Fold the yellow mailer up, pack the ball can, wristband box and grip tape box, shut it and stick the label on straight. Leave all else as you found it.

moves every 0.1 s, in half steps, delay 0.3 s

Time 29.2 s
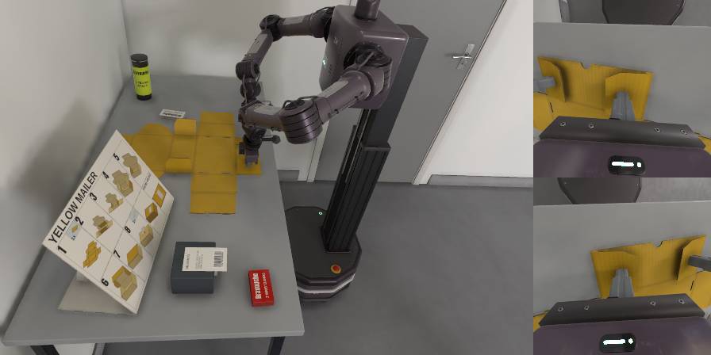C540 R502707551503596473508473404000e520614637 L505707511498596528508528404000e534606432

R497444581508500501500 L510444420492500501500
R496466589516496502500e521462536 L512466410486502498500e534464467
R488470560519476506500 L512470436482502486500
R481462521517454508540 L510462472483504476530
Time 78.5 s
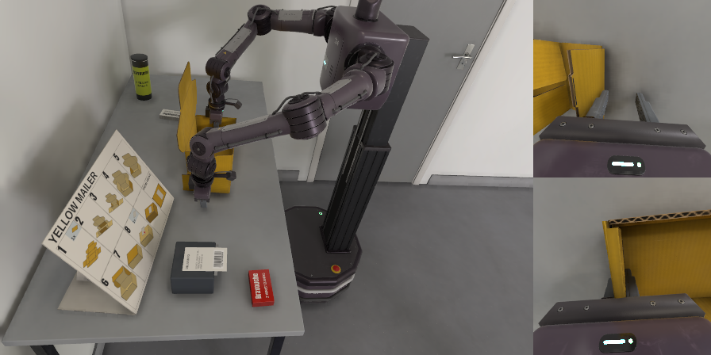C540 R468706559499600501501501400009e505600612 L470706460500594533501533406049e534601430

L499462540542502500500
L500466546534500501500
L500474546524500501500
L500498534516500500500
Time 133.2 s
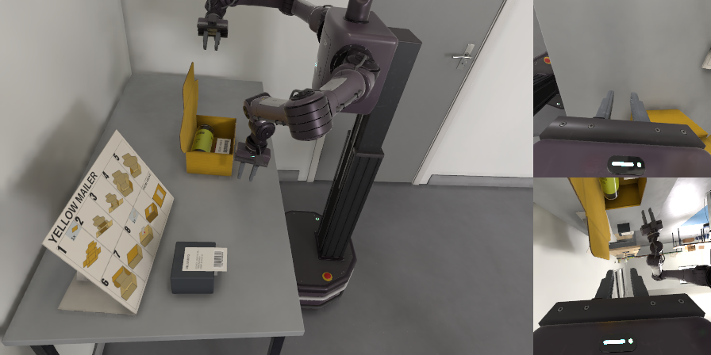C540 R461615560502538407600497501029e536590652 L502692473483599500401483499030e533589410

R444552503 L452482500499558492500
R433568499 L442478502499568494500
R441564494 L446476503501568496500
R469538494 L450470503504568497500e487474512
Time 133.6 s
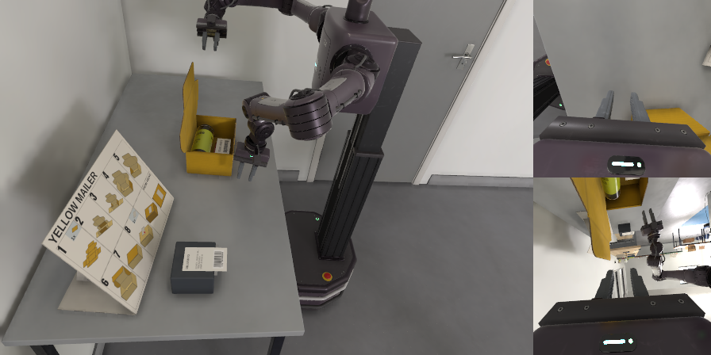C540 R459617561502538407600498501029e534590651 L500691474484599501402484507030e533589411

L456466504504568499500
L460466503504568503500
L458466504505568507500
L456468504505566509500
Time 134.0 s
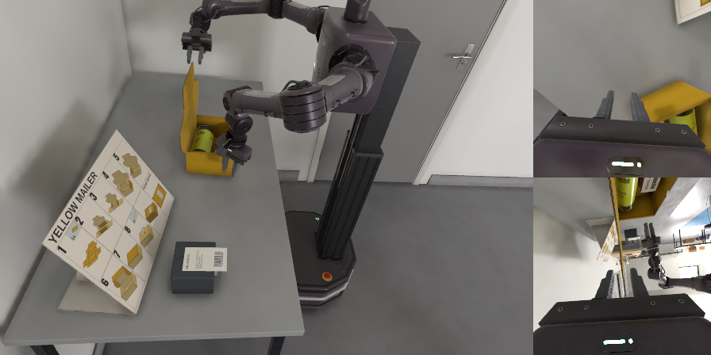C540 R446630560503537407600497502029e524592644 L487686474491599508418488556030e531584413

L458468502503566510500
L462468501504568512500e488480514
L466466502506568513500e491478511
L468464502506566515500e493478511
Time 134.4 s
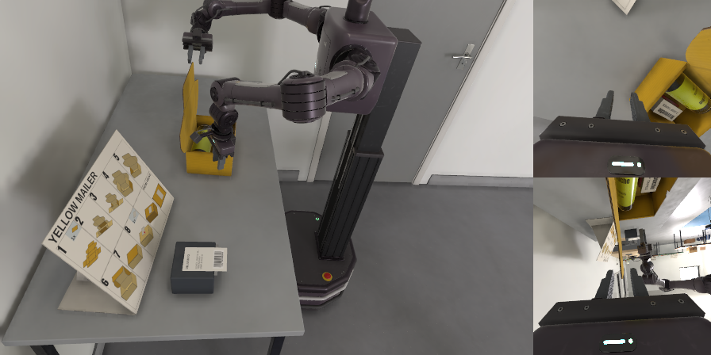C540 R446629560502538407600497501029e524593644 L477679475493598516457482588030e529580414

L468462502504566518500e491486511
L468462502504564518500e491496509
L468464502506564517500e491494509
L470464502506566517500e488490514
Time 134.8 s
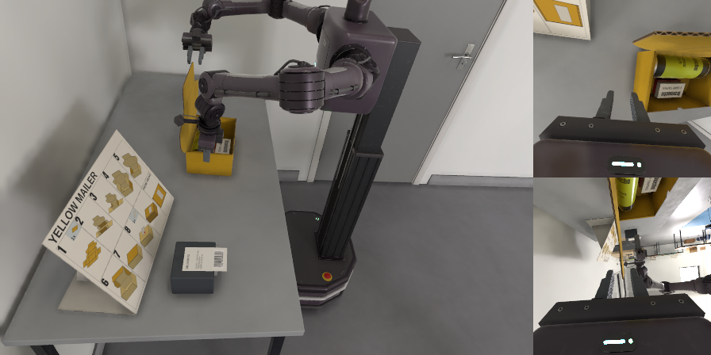C540 R446629560502538407600497501029e524592644 L468672475494597523508477597030e528576416

L470462504506566517500e484484518
L472462504507564519500e485480520
L472462504507564521500e485482520
L472462502507564521500e483490520
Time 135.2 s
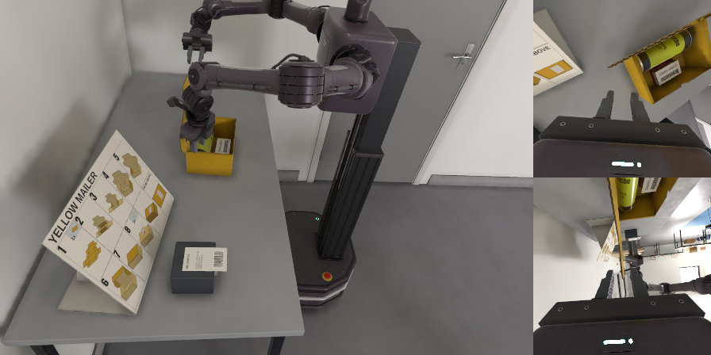C540 R446629560502538407600497501029e524593644 L461664476494595530557478579030e527574417

L472464502507564521500e479494523
L474464501507564523500
L476466503507558521500
L486478502504536514500
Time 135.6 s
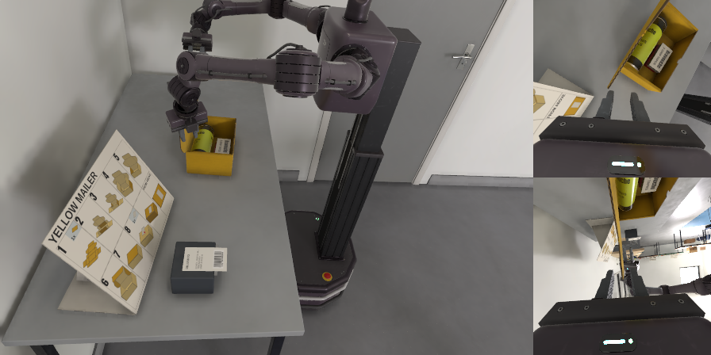C540 R446629560502538407600497501029e524592644 L454655476497593537590486541030e525570421

L498492500501512506500
hold
hold
hold
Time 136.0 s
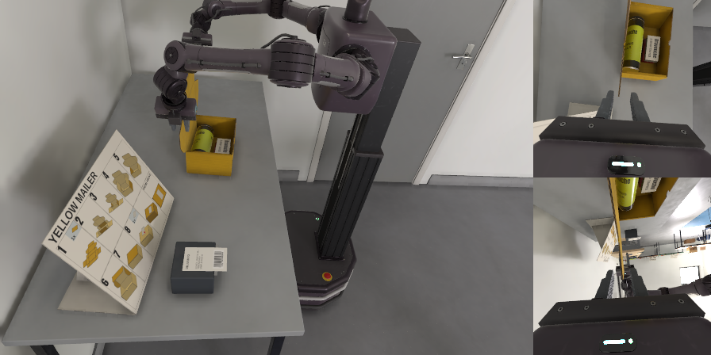C540 R446629560502538407600497501029e524592644 L449649477500591542600499502030e522567425

hold
R502500498
R501498496 L502498500
hold
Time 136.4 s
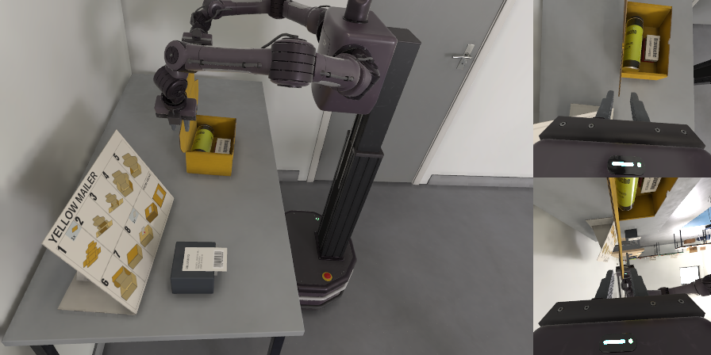C540 R446629560502538407600497501029e524592644 L449649477500591542600500501030e522567425

hold
hold
R505508479498500502500
R506516457499502504500
R506518451
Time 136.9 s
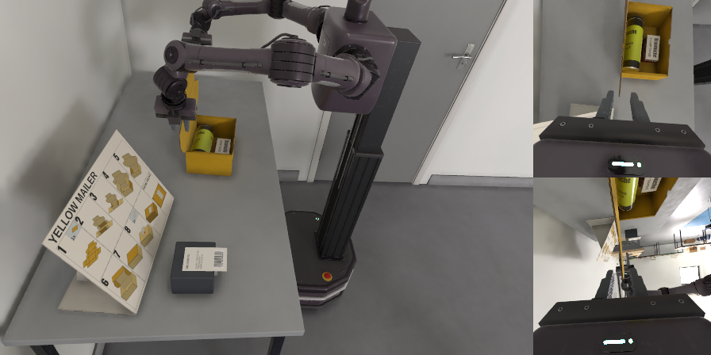C540 R446629559502538407600497501029e524593644 L449649477500591542600500501030e522567425

R502516457
R503508473
R503502492
hold
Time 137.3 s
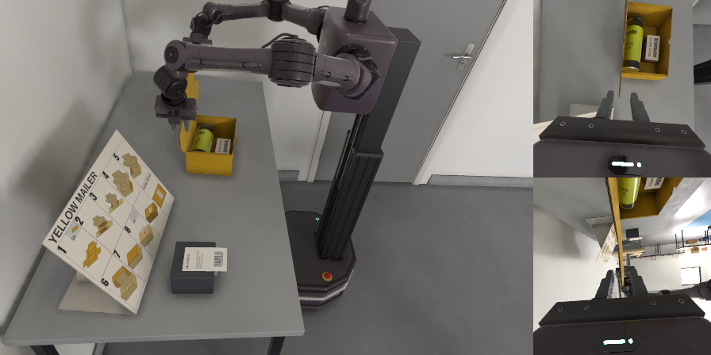C540 R447632552501537407600499501029e523596643 L449649477500591542600500501030e522567425

R504498501500500502471
hold
hold
hold
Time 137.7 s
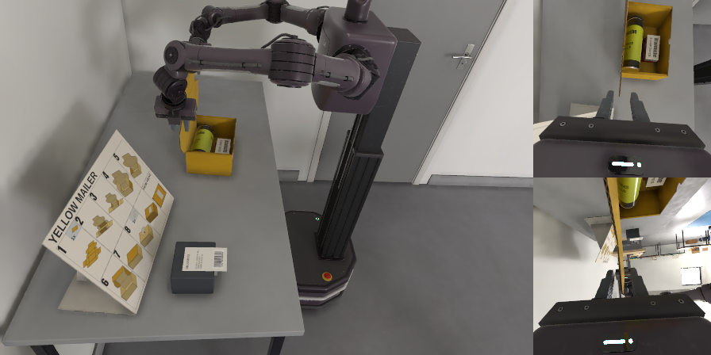C540 R447634549501537407600499501029e522597642 L449649477500591542600500501030e522567425

hold
hold
hold
hold
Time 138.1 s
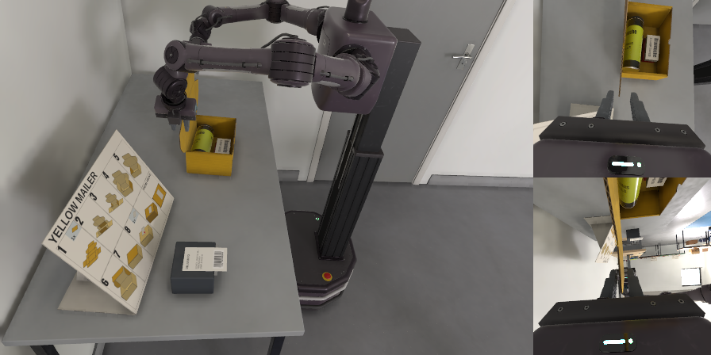C540 R447634549501537407600500501011e522597642 L449649477500591542600500501030e522567425

R516502500500500528500
R532504500499500557500
R540510501501502566500e558506543
R536516501499502569500
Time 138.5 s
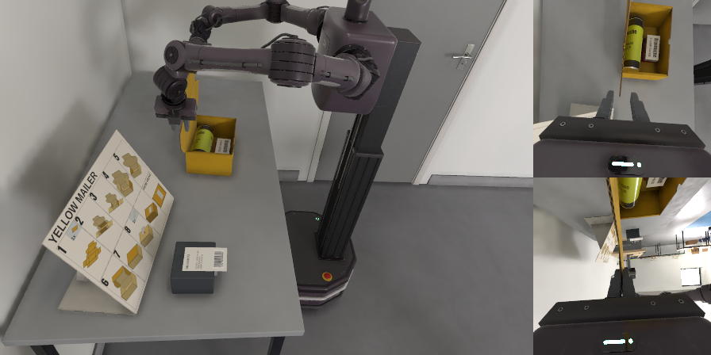C540 R447634549500537407600503501002e522597642 L448649477500591542600500501030e522567425

R528520500501500570500
R524524501501500568500
R522528499499500569500
R520530499501500566500
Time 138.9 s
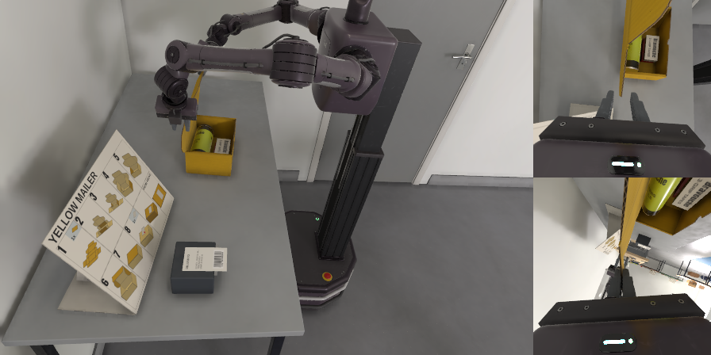C540 R455635549481532407586551500002e534598651 L449648477499591542600500501030e522567425

R516532500501498566500
R512534500501498566500
R508534499500498564500
R506536499500498564500e480526487
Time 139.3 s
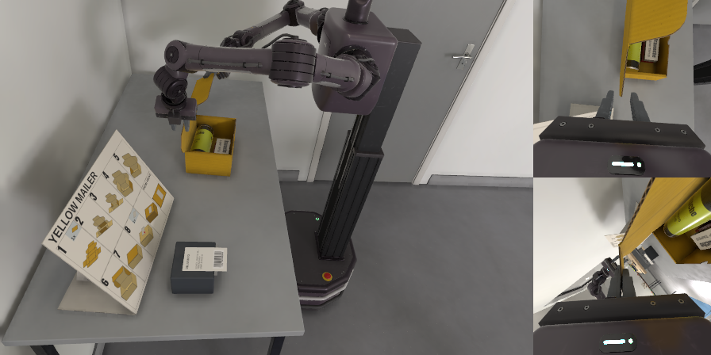C540 R459640549467518407548588500002e543601655 L449649477500591542600500501030e522567425

R504534499500500564500
R500534500502500564500
R496534499502500564500
R496532499502500560500
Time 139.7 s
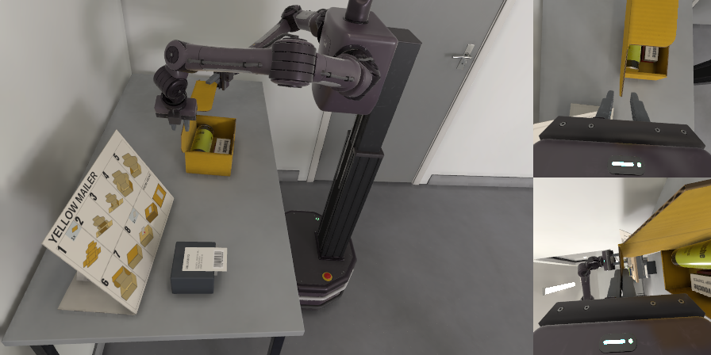C540 R460646549463498407497600499002e543606654 L449649477500591542600500501030e522567425

R498522498501500536500
R500512500501500510528
hold
hold
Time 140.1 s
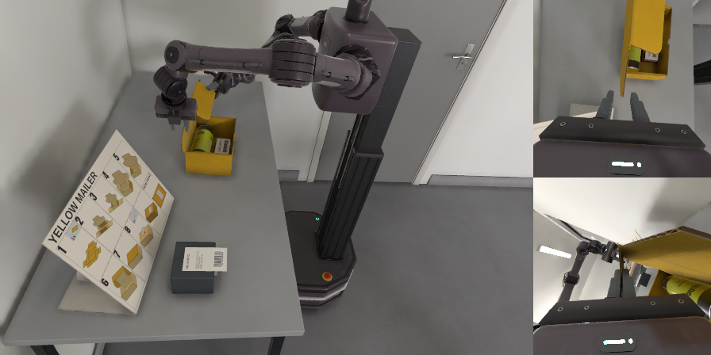C540 R459651549468481407451587499002e537616648 L449649477500591542600500501030e522567425

hold
hold
hold
hold
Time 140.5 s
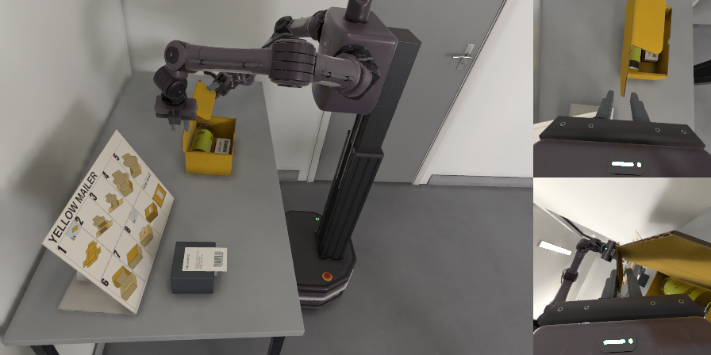C540 R459652549468481407450587499022e536617647 L449649477500591542600500501030e522567425

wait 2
R513486519501500474500
R523474539502500453500
R525476551508498469500
R519484550515492494500
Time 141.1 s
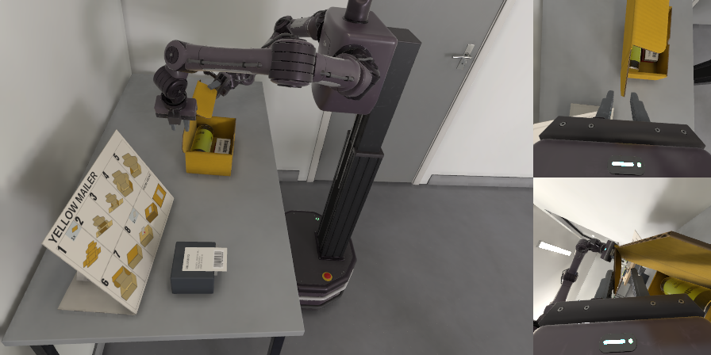C540 R459652549468482407451587500030e536617647 L449649477500591542600500501030e522567425

R503484540529482518500
R489478526541474537500
R484472518546474544500
R484470516548474544500
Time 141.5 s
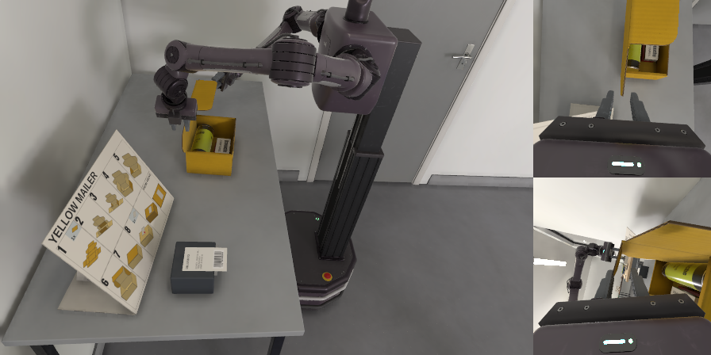C540 R463648559467495406471595505030e546606655 L449649477499591542600500501030e522567425

R484474516548474544500
R480476515548474542500e460444485
R476478515549470538500
R472480518551468536500
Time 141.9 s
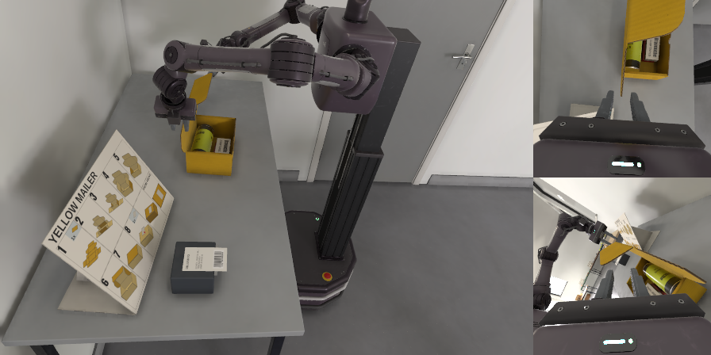C540 R460643564484520403441576526030e544597656 L448649477500591542600500501030e522567425

R470484520551468536500
R471490524551466534500
R476508529552464529500
R480528531554464527500
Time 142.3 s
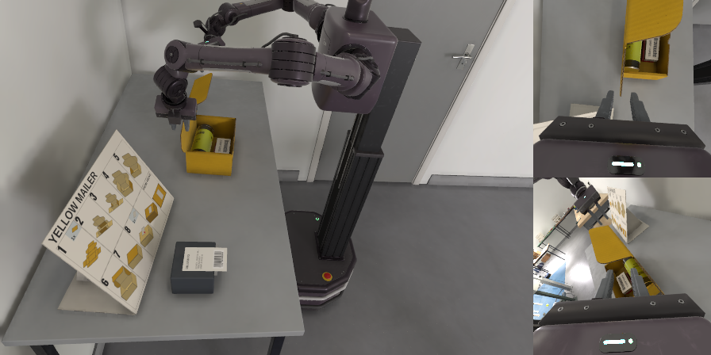C540 R454638568493550414415543531030e535584651 L449649477500591542600500501030e522567425

R488550530554462523500e445462437
R494560527549462518500e446490443
R498542516530474510500
R503516506
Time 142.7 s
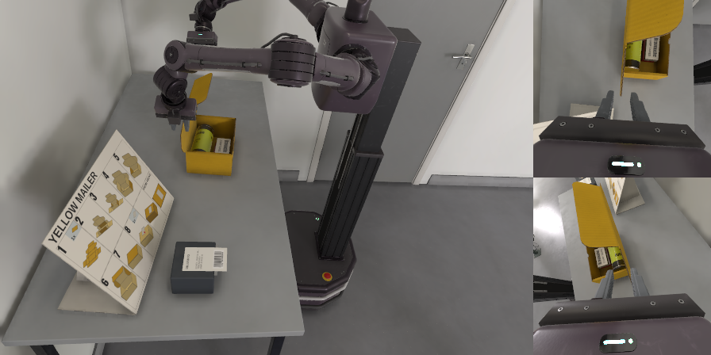C540 R448640575498579438402511517030e525569640 L449649477500591542600500501030e522567425

hold
hold
hold
hold
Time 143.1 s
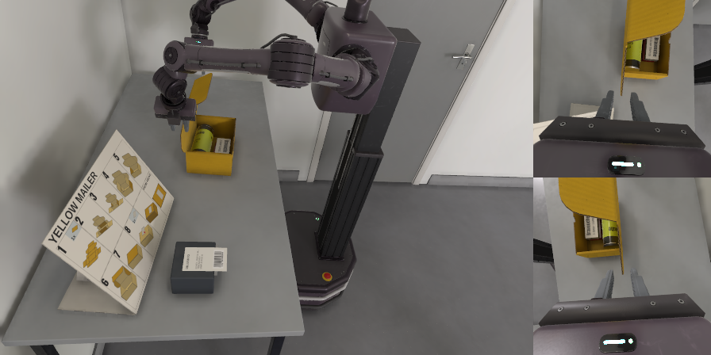C540 R447649578500591458400500499030e519567633 L448649477500591542600500501030e522567425

R499500496
hold
hold
hold
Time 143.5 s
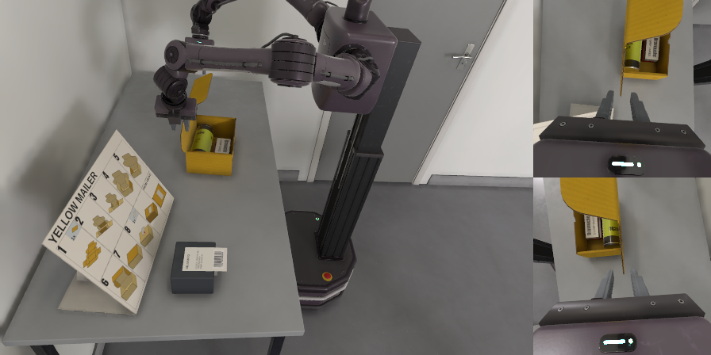C540 R447649579500591458400500499030e519567634 L449649477500591542600500501030e522567425

R503522494500500502500 L501520510500500502500
R502544484 L499544520501500504500
R501550480500498502500 L499552524
R502542482 L501542520
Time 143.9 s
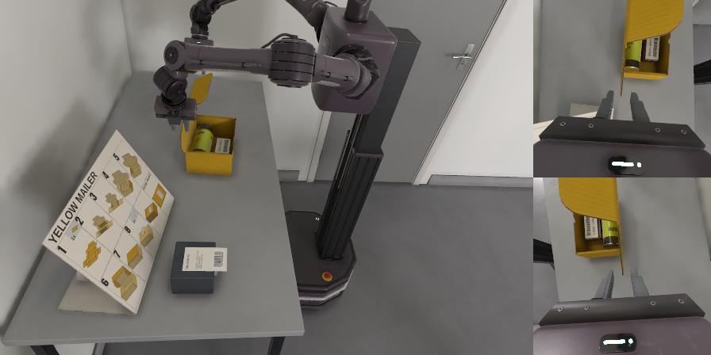C540 R447649578500591458400500499030e519567633 L449649477500591542600500501030e522567425

R503524490 L504524512
R503504496
hold
R504498499500502500470 L504498499500500502470
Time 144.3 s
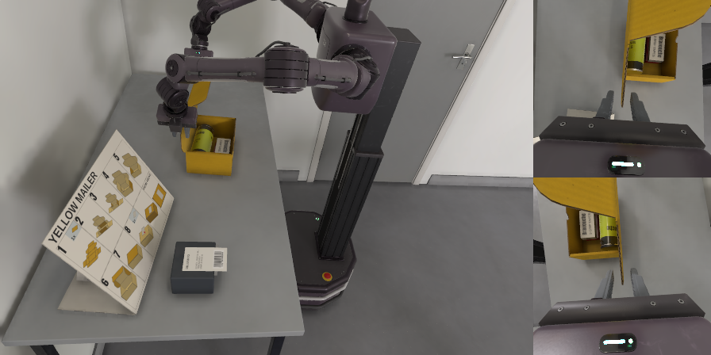C540 R446659574500591458400499498030e516571632 L448659481498591542600501501030e519571426

hold
hold
hold
L502498500
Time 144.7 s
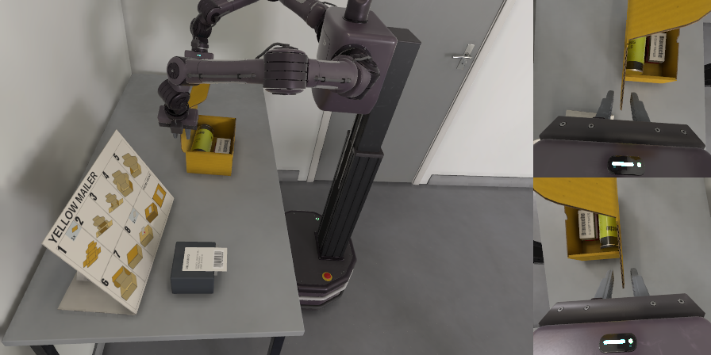C540 R447660574499591458400498499030e516572632 L448660482498591542600502501030e519572425

hold
hold
hold
hold
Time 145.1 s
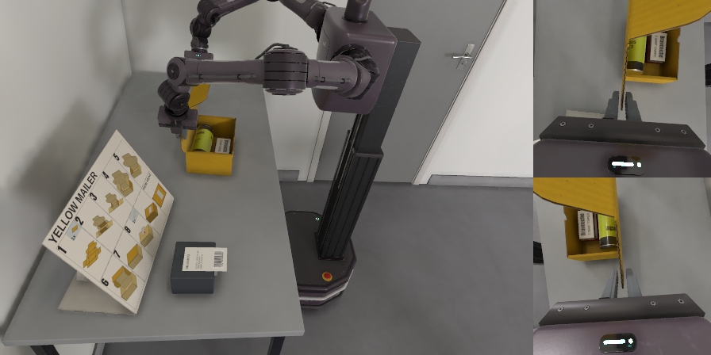C540 R447660574499591458400499499007e516572632 L448660482498591542600502501004e519572425

L502498500500500500500
hold
hold
hold
hold
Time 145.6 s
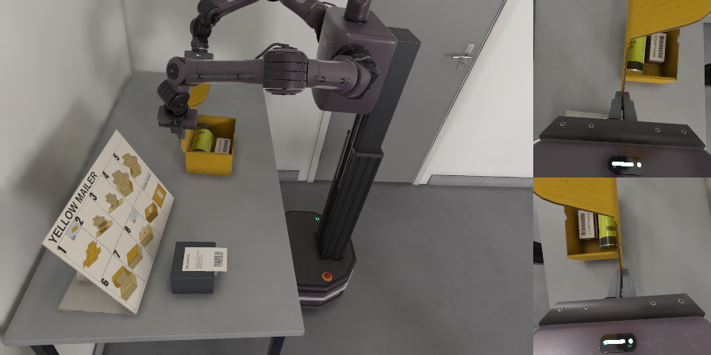C540 R447660574499591458400499499002e516572632 L448660482498591542600501501002e519572426

R504496501
R504496503
R503496504
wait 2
R518496500498526500506 L518498502500474500506
R532498496498552500500 L533498506500448500500
R541496491498560500500 L540498509502440502500
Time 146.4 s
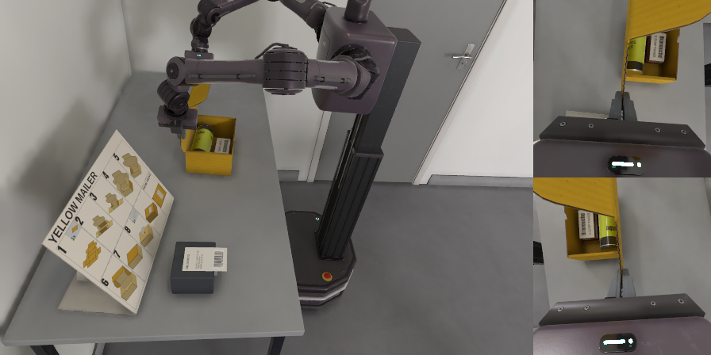C540 R447660574499591458400498499002e516572632 L448660482498590543600501501002e519572426

R539496489498558500500 L538498511502440500500
R532498484498558500500 L532500516502440500500e522508481
R528500480498560498500 L527502521502440500500
R525500476498560498500 L525500523502440498500
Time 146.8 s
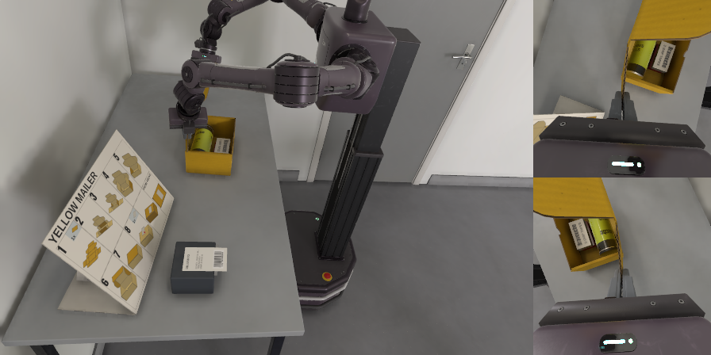C540 R452660573486591460405498530002e523575641 L453660483485590540595502532002e527575417

R527500474498560500500e489496491 L525498525502440498500
R524498471498560500500e473490475 L524498527502442500500
R520498469498558498500e459488461 L520500530502442500500
R516500468498558498500e449486448 L516500532502440500500
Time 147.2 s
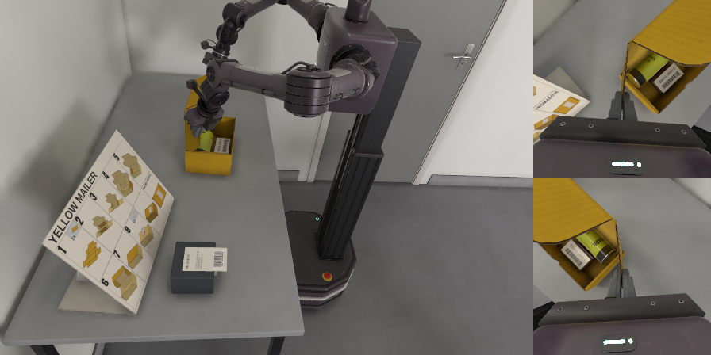C540 R458660569469590470428498570002e527578645 L459660487468590530570501572003e531577414

R514500466498560500500 L513500535502440500500
R512498466498560500500 L509500535502440500500
R510500468498554502500 L508502533502444502500
R519510477497536510500 L521510521501464510500e463494557
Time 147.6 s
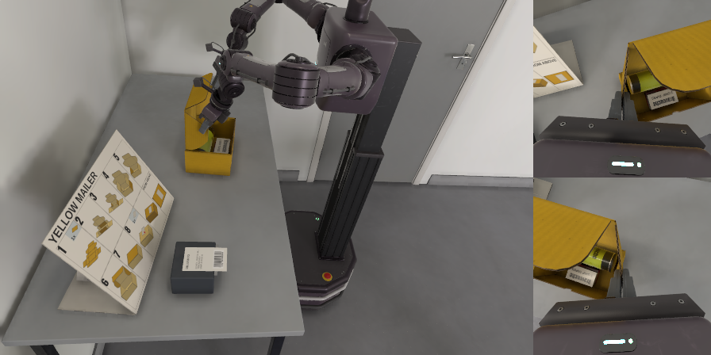C540 R462660563459590486467499594003e520575638 L463660493458590513530501595003e523575421

R533522490496516517500 L533522508502486518500
R542532498498502518500 L542534500502498518500
R542540500498496516500 L542542498502502514500
R536546501498496512506 L536546497502504512506
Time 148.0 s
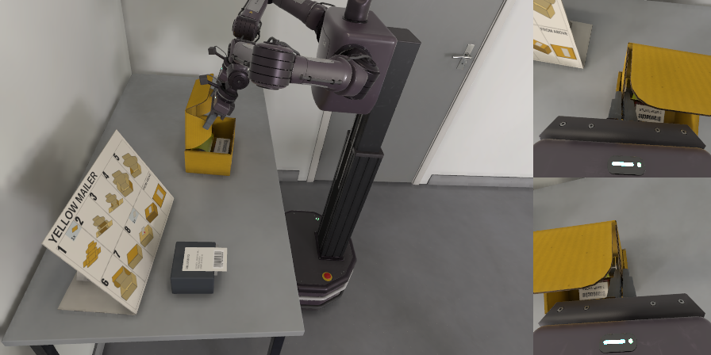C540 R465661557452588502505501600003e509573623 L465661500452588496492500600003e512573435

R531550502500496512500e493526495 L532552496500504512500
R527552505500494514500 L526554497498504514500
R521552503500494512500 L522554495500504512500
R512534502499498506500 L514536496499502506500
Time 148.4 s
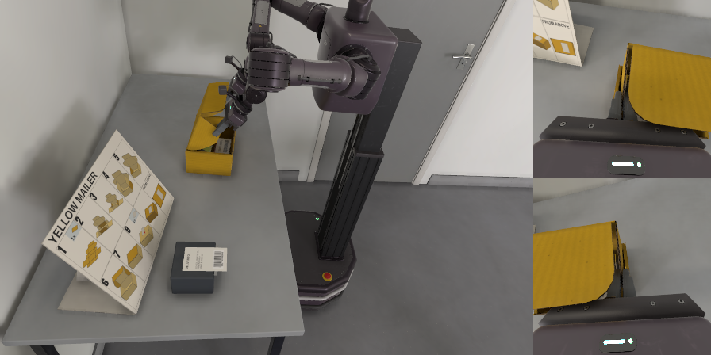C540 R472668557439579501505502600003e507578621 L473668500439579498493497600003e510577436

R508514501
hold
hold
hold
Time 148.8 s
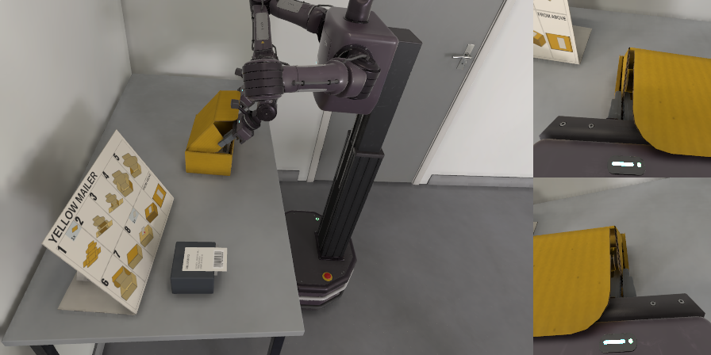C540 R476677557431572499501502600003e504585618 L477677500431572499496498600003e507585439

hold
R504502501499500496515
hold
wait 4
R514496500
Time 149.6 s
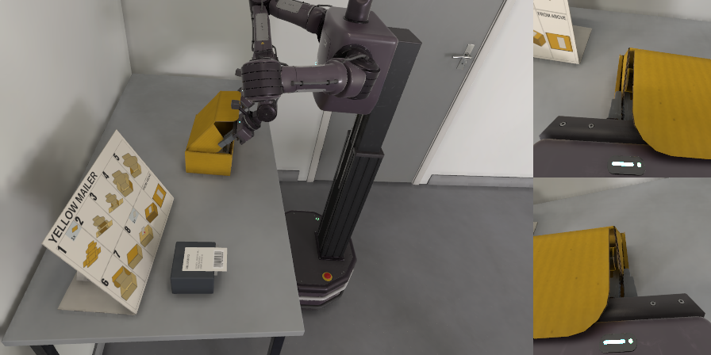C540 R476677557431572499501502600012e504585618 L477677500431572499496498600003e507585439

R532492500
R546488498e490500473
R550486499e482492456
R539482521501502494500e507480507
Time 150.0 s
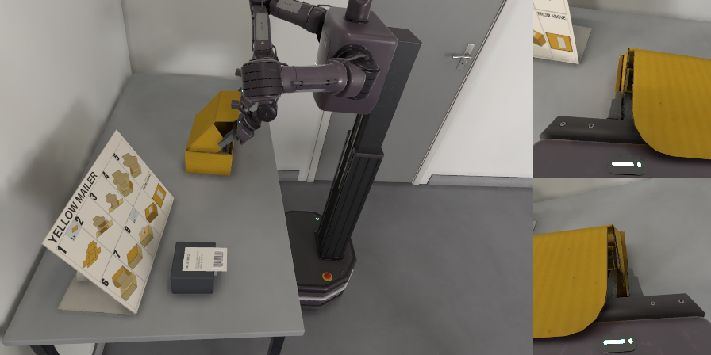C540 R478677557432573499501502600018e505585619 L477677500431572499496498600003e507585439

R521478556502502482500
R509472580501502476540
R503468582496506472540
R491462568488516471540
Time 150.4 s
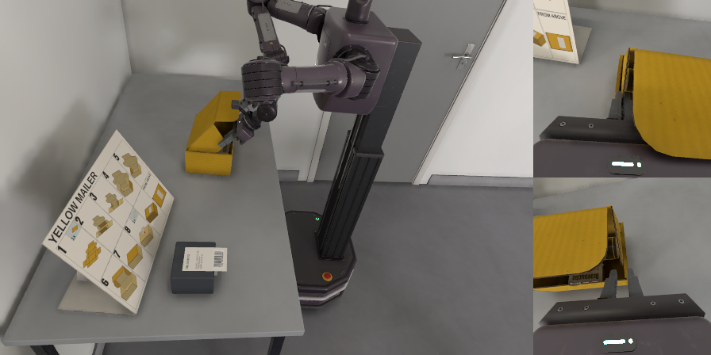C540 R487674559433575499501502600018e503583615 L477677500431572499497498600003e507585439

R471456538480534472540
R455450512476548473540
R455448492478556473534e481466476
R459448481482558472500e461454453
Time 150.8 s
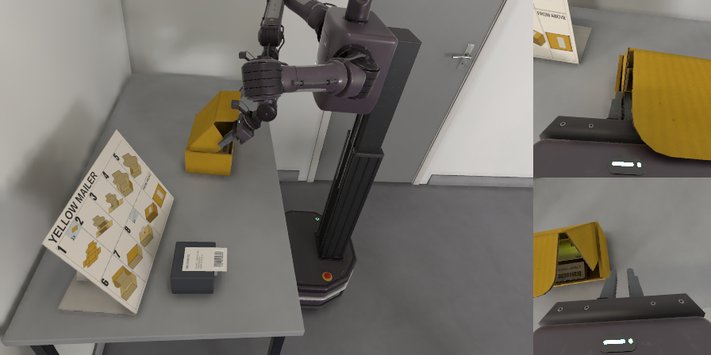C540 R487667576450586500508505600025e526577644 L477677500431572499496498600003e507585439

R465452466490560473500e448436426
R473456449495562476500e444424400
R483460430498564484500e450422384
R490462412499564490500e460436382
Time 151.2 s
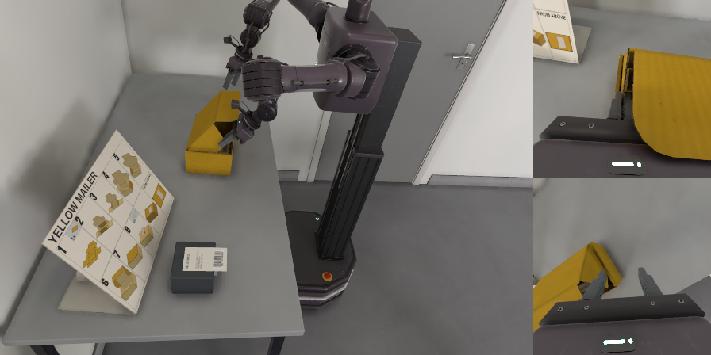C540 R477656576469595501549515586058e524570640 L477677500431572499496498600003e507585439

R503464401491564493500e474452398
R510468394483564496500e482476422
R512478392481562492500e475502435 L502502500
R511494402483554490500e471520445
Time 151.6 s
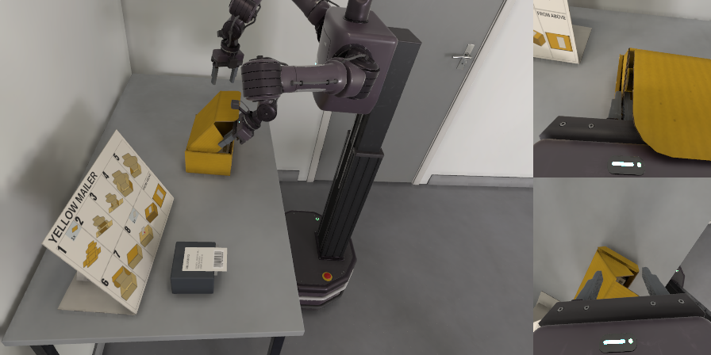C540 R472647561485598509585508552073e514554617 L477677500431572499496498600003e507585439

R506516441489534493500e476524469
R505532477494514497500
R503538496
R502536502
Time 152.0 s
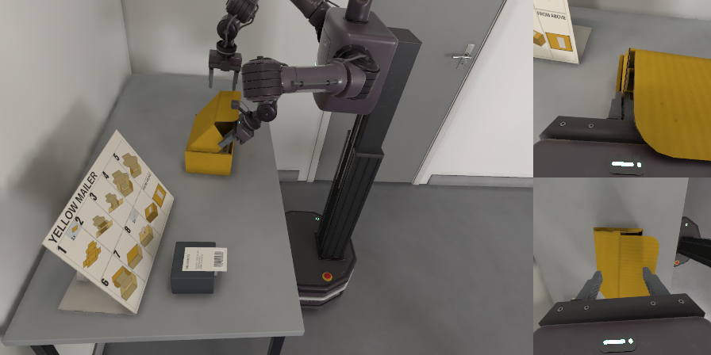C540 R474643538493600502600506507073e509552601 L477677500431572499496498600003e507585439

hold
R502504502
hold
hold
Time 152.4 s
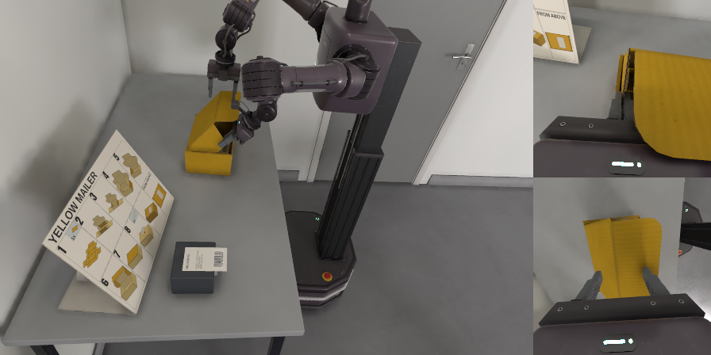C540 R475651535495600500600505501073e506557600 L477677500431572499496498600003e507585439

L502502500500498498516
hold
hold
hold
hold
